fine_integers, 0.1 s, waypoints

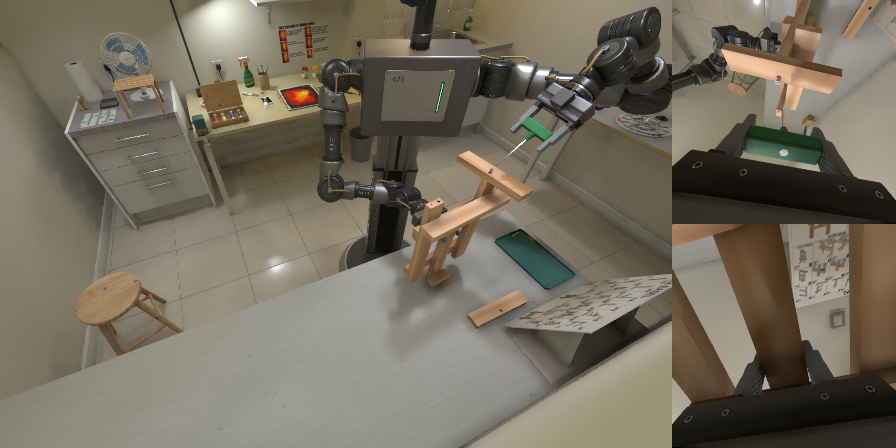R 481 116 251, 83 56 1, -56 83 0, 48. L 434 237 568, 25 -62 -74, 88 47 -10, 75. Base. Camera 1135 -186 975, -69 -6 -73, -7 100 -2
48095,11609,25123,-4595,15064,4667,4766,43429,23685,56812,12441,21715,-5952,7491,0,0,0

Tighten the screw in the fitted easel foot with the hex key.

48051,11487,24709,-4652,15173,4635,3776,42775,21135,58200,9814,26717,-3149,6497,-7,1,-2
